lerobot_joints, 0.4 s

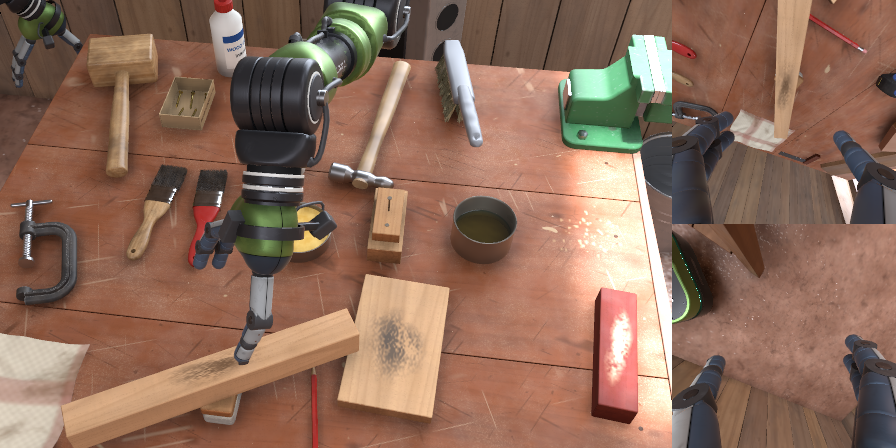R joints 8 37 41 0 -112 0, 613 -291 763, 10 -1 -99, 99 -13 10, 126, tips 0 -75 146, 12 74 147, -12 74 147. L joints 36 53 62 -8 -71 -132, 719 641 1090, 41 -13 -90, 27 96 -2, 110, tips 0 64 146, 12 -62 147, -12 -62 147. Torso joints 636. Camera 897 1077 1765, -38 -51 -77, -80 60 -1
{"right_j1.pos": 7.6, "right_j2.pos": 36.9, "right_j3.pos": 41.3, "right_j4.pos": 0.0, "right_j5.pos": -112.2, "right_j6.pos": -0.1, "right_grip.pos": 100, "right_thumb_x.pos": 0.0, "right_thumb_y.pos": -74.8, "right_thumb_z.pos": 145.6, "right_index_x.pos": 11.5, "right_index_y.pos": 73.6, "right_index_z.pos": 146.7, "right_middle_x.pos": -11.5, "right_middle_y.pos": 73.6, "right_middle_z.pos": 146.7, "left_j1.pos": 35.9, "left_j2.pos": 53.0, "left_j3.pos": 62.4, "left_j4.pos": -8.3, "left_j5.pos": -70.6, "left_j6.pos": -132.5, "left_grip.pos": 87, "left_thumb_x.pos": 0.0, "left_thumb_y.pos": 64.2, "left_thumb_z.pos": 145.6, "left_index_x.pos": 11.5, "left_index_y.pos": -62.4, "left_index_z.pos": 146.7, "left_middle_x.pos": -11.5, "left_middle_y.pos": -62.5, "left_middle_z.pos": 146.7, "t1.pos": 636.1}

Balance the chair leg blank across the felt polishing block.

{"done": true}
